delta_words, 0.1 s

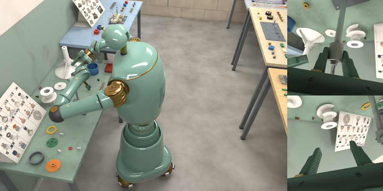R -482 1020 1378, -71 50 -49, 57 0 -82, 66. L -460 1028 1223, -50 71 50, -71 0 -70, 30. Base. Camera 1992, 0 69 73, 100 0 0

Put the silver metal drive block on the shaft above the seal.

R right 0 L down 10 near 1 tipaway 0 close 10 B500500500
